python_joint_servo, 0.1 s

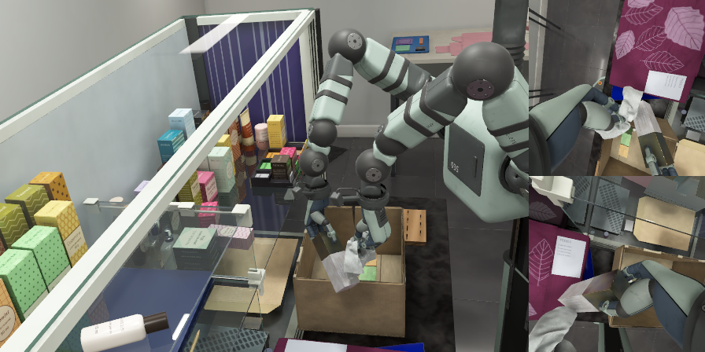R joints 133 13 30 112 22 -25 66, 434 -70 332, -28 67 -69, 35 -60 -72, 36, tips 13 14 105, 18 61 106, 4 63 105, -10 58 102. L joints 150 5 39 124 23 -30 147, 398 44 398, 37 -53 -76, 47 -60 65, 0, tips 8 -38 103, 18 -40 105, 3 -44 108, -10 -38 102. Torso joints 824. Base. Camera 702 966 1093, -11 -88 -46, -98 19 -11
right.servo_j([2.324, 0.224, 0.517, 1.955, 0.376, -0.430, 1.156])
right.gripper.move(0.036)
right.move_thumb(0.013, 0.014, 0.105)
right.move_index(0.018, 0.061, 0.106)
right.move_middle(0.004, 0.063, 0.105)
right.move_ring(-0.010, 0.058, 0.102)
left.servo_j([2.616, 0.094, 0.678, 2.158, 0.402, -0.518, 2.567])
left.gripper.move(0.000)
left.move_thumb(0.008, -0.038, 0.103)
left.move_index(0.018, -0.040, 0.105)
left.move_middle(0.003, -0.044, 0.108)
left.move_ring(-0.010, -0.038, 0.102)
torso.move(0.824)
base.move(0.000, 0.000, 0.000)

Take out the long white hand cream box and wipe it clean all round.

right.servo_j([2.307, 0.235, 0.541, 1.931, 0.335, -0.398, 1.136])
right.gripper.move(0.021)
right.move_thumb(0.014, 0.044, 0.096)
right.move_index(0.017, 0.042, 0.100)
right.move_middle(0.004, 0.052, 0.102)
right.move_ring(-0.010, 0.057, 0.102)
left.servo_j([2.620, -0.019, 0.747, 2.141, 0.437, -0.446, 2.675])
left.move_thumb(0.016, -0.064, 0.089)
left.move_index(0.015, -0.024, 0.096)
left.move_middle(0.004, -0.029, 0.099)
